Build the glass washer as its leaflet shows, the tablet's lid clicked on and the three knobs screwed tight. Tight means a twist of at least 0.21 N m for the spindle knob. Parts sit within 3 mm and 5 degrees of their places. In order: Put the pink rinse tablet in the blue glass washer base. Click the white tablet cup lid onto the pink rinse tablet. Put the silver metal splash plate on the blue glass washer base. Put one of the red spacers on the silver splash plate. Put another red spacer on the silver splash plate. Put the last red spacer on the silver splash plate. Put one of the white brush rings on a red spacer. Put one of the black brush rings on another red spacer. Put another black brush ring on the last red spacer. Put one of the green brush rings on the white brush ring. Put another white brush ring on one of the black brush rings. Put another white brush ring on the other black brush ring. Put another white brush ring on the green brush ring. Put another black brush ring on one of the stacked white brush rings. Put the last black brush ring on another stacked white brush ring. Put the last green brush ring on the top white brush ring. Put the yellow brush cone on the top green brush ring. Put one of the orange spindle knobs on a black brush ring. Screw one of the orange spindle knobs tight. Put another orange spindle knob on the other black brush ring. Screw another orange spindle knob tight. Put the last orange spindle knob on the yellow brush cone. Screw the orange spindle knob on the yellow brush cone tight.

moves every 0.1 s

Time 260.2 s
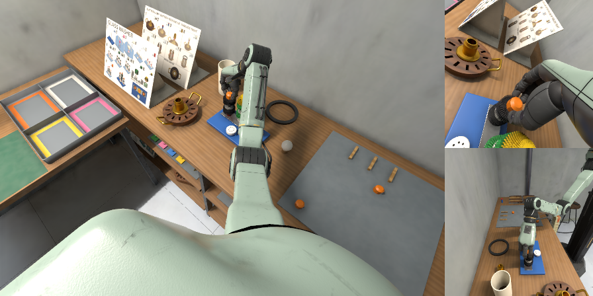C556 R507655425501600499454501589026t519534649i531580650m508579649r487549580e518628321

R499500499500521500500t501514496i499493498r500500496
R499499499500532500500t501509498i499494499m500497499
R499499500500536500500t502510497i499493498m500497499r500500497
R499499500500537499500t503511497m500496499r500500497
R499499500500538499500t503512497r500500497
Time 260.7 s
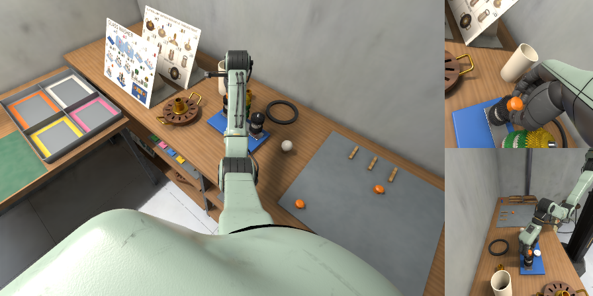C556 R507655425500600498515502599023t519536648i531579650m508577649r487549574e510634317

R500498501500538499500t503513497i499492498m500495499r500500497
R500498501500538499500m500496499r500501497
R500499501500538499500t502512497r500501497
R500499501500538499500t502511497i498495499m500498499r500501497
R500499502500538499500t502509498i499496499m500499500
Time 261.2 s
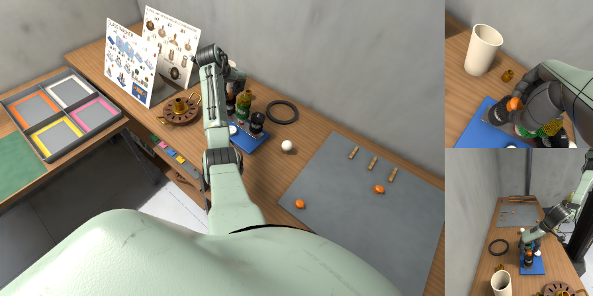C556 R507655426498600499577502564023t519535648i531578650m508576649r487550569e499628321

R500499502500534499500t501505499i499498500
R500499501500525499500t501501500i501500500m500499500r500500501
R500499501500512499500t501500500i501501500m500501500
R501499501500497499500t501500500
R501499501500483500500t501500500i500502500m500502500r500500501
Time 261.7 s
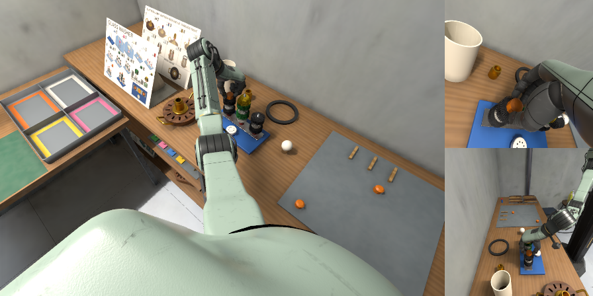C556 R507655426499600499591501542027t517532649i532579650m508577649r487550570e495620326

R500500500499472500500t501500500
R500500500500465500500t501498500i500504500m500504500
R501500500500462500500t501497499i500502500
R502500499500462500500
R501500500500462501500t500498500m500501500r500499502
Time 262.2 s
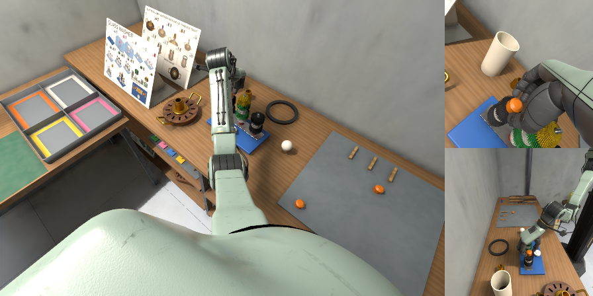C556 R507655426501600498541502591034t519529648i532582650m508581649r487550570e503632318

R500501500500462501500i499501500m500502500r500499505
R500500500500462501500r500499507
R501500500500462501500m500502501r500499506
R501500500500463501500r500500504
R501500500500465502500t500502500i500499500m500499501r500500503
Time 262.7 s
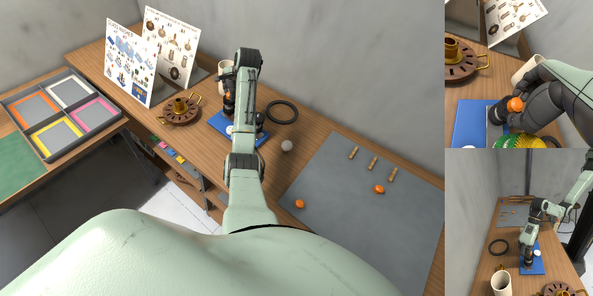C556 R506655426502600498477502597036t519528649i531583650m508584650r487548578e513632319

R501499501500473502500t500505500i500496500m500495500
R501499500500484501500t500505500m500495500r500500501
R500499499500498501500t500504500i500496500m500496500
R500500499500513501500t501509498i499496499m500496498r500500498
R499500499500526500500t502517495i499492498m500492497r500500496
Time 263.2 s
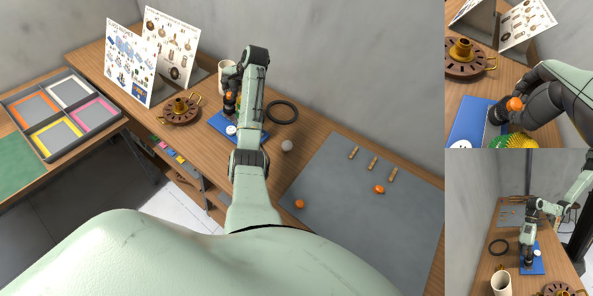C556 R507655426501600498465502594025t519535648i531580650m508577649r487548579e517629320

R499500500500533500500t502517495i499492498m500493497
R499500501500536500500t503518495i499490497m500492497r500500496
R499500501500538499500t503518495i498489497r500500497
R499500501500538499500t503516496i498491498m500494498r500500497
R499500501500538499500t503515496i499493498r500500497
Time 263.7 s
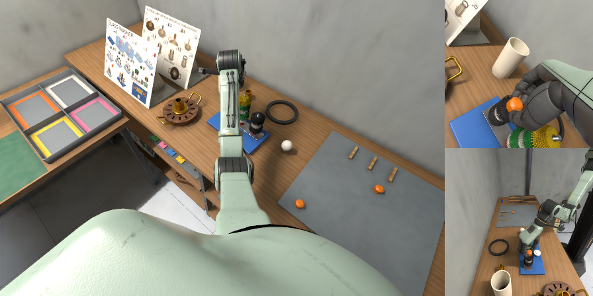C556 R507655426499600498534502594023t518535648i531578650m508576649r487548573e507634317

R499500501500538499500t504513497i499494499m500496499r500501497
R500500502500538499500t504511498i499495499m500497500r500501497
R500500503500538499500t503509498i499496499m500498500r500501497
R499500503499537499500t503508498i500497499m500499499
R499500502499530499500t501504499i500499500m500500499r499500500
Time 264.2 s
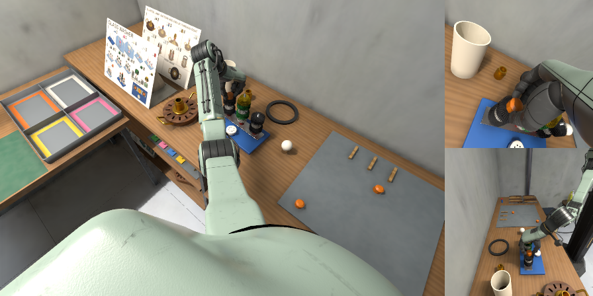C556 R507655426498600499585502553024t517534648i531578650m508576649r487550569e496623325

R500500502500520499500t501501500i500501500r500500502
R500499501500506499500t501500500m500501500
R500500501500492499500t502500500i500502500
R500500501500478500500t502500500i500502500m500501500
R501500499500468500500t502499500i500503500m500503500
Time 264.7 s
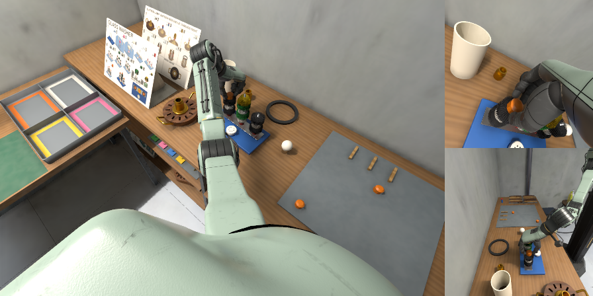C556 R507655426499600499581502559028t518531649i531580650m508578649r487550571e496623324

R501500499500463500500t501497500i500503500m500505500
R501500499500462500500m500504500
R501500499500462501500r500499501
R501500499500462501500t501499500i500501500m500501501r500499504
R501500500500462501500m500501501r500499506
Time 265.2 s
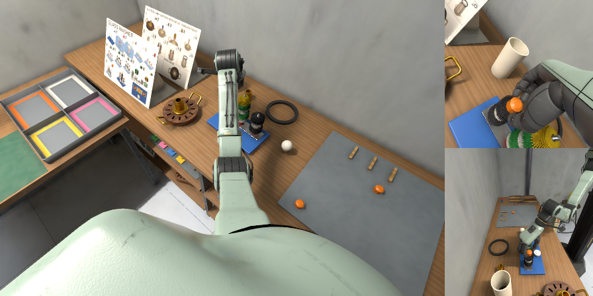C556 R507655426501600498521502598035t519529649i531583650m508582649r487549574e506633317

R501501500500463501500m500501501r500500506
R501500500500463501500m500501500r500500504
R501500500500463501500r500500503
R501500500500468501500t501504500i500497500m500496500
R501500501500477502500t501505500i500496500m500495500
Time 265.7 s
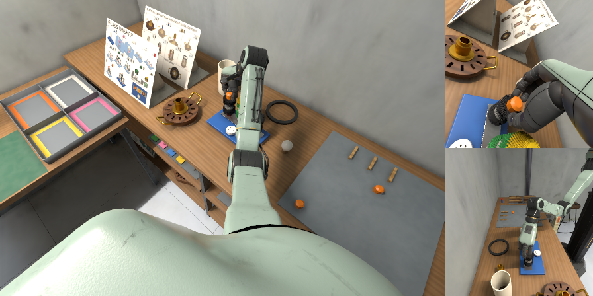C556 R507655425502600499457502590032t519530649i531582650m508581650r487548580e516630320

Ri500496500m500495500
R500500500500504501500i500499500m500499500
R499500499500518500500t501511497i499495499m500496498r500500497
R499500499499530500500t501513496i499494498m500495497r500500496
R499499500500536500500t501510497i499495498m500496498
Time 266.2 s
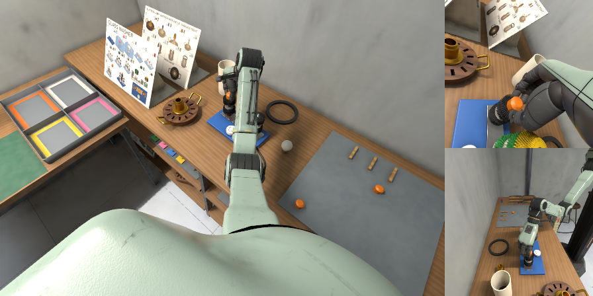C556 R507655425500600498483502599024t519536648i531580649m508578649r487549577e514632319

R499499501500537500500t502510497i499495498m500496498r500500497
R500498501500537499500t503514496i499493498m500495498r500500497
R500498501500538499500t503521494i499490498m499492497r500500497
R500498501500538499500t504526491i498488497m499490496r500500497
R500498502500539499500t504525492i498489497r500501497
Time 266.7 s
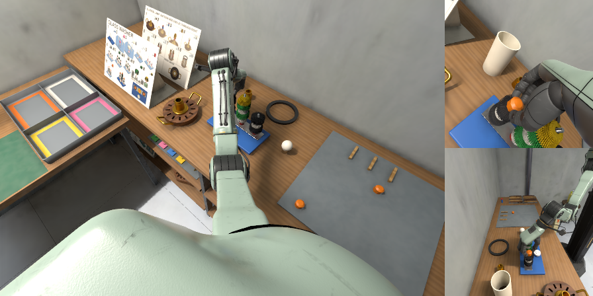C556 R507655426498600498552503585022t519536648i530578649m507576648r487549572e504632318

R500498502500539499500i498488497m500490497r500501497
R500498502500538498500t504523493i499489497m500492498r500501497
R500498502500535498500t503515496i499493498m500495498r500500499
R500498502500526499500t501504499i500499499m500499499r500500501
R501498501500517499500t501500500i500501500m500501499
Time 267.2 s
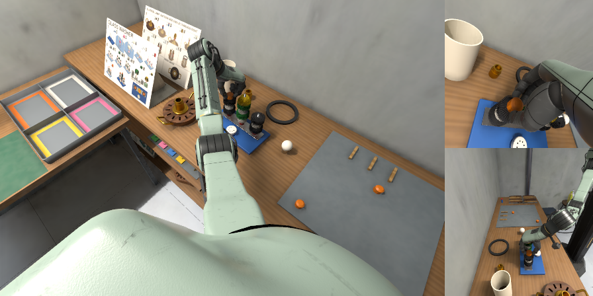C556 R507655426498600499592502540024t517534648i531578649m508576648r487550570e495620326

R501498501500508499500t501500500i500501500
Rt501500500i500502500m500501500
Rm500501500
Rt502499499i500503500m500503500
R500500500500499500500i500501500
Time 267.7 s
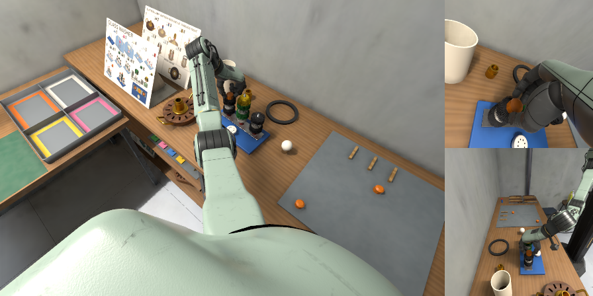C556 R507655426499600499593501536028t518531648i531580649m508578648r487550571e494617328

R500501501500492500500
R500502501500484501500
R501501500500474501500
R501500499500466500500
R501500498501463500500
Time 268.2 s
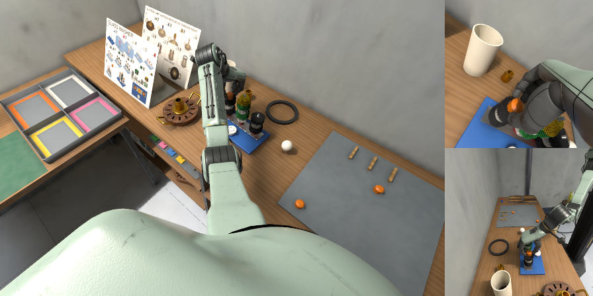C556 R507655426499600498568502574031t519531647i531581649m508580648r487550571e498627322

R501500499501462501500t499501500
R500500499500462501500
R500500500500462500500t499500500r500499501
R500500500500463501500t500499501i500501501m500502501r500499504
R501500500500463501500t501498501r500499505
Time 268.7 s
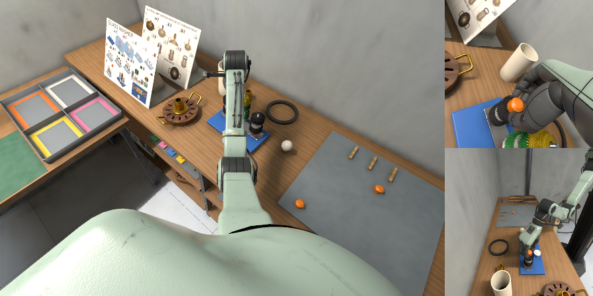C556 R506655426501600498502502600032t518530648i531582650m508581648r487549573e509634317

R501500500500463501500i500502500m500503501r500500505
R501500500500464501500t501500500i500499500m501501501r500500506
R501499500500471502500t500504500i500496500m501497501
R500499500500481502500
R500500500500496501500m500496500
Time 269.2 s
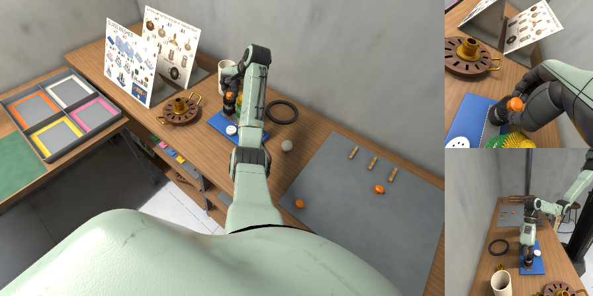C556 R506655426501600499452501588028t519532648i531579650m509579650r487548580e517628321

R500500500500510500500t501505499i500498499m499498499r500500499
R500500500500523500500t501515496i499493498m499494497r500500496
R500500500500533500500t502514496
R499499500500537500500t502516496i498492498m500494498r500500496
R499499501500537500500t503517495i498491497r500500497
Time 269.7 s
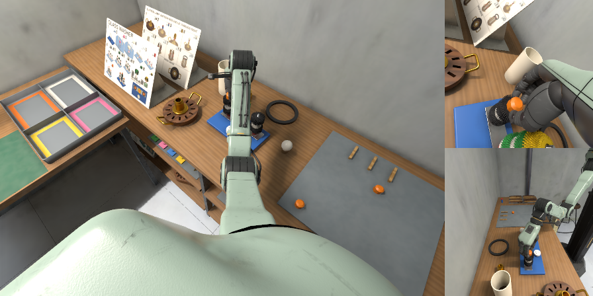C556 R507655426500600498504502600023t518535648i531578649m508576648r487549575e511633317

R499499501500537500500t503520494i498489497m500494498r500500497
R499499501500538499500t504521494i499489497m500493498r500500497
R499499502500539499500t504519495r500501497
R499499502500539499500t504518495i499490498m500494498r500501497
R499499502500537499500t504516496i499492498m500496498r500501497
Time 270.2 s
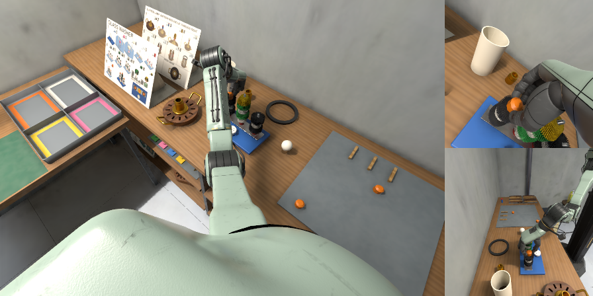C556 R507655426498600499564502577022t518535648i531577649m508575648r487549571e500630320

R499500503500537499500t504513497i499494499m500497499r500501497
R499500502500532499500t502507498i499497499m500499499r500500499
R500499502500523499500t501500500i500501500m500499500r500499502
R500500502499509499500t501500500m500501500
R500500501499494499500t501500500i500501500r500500502
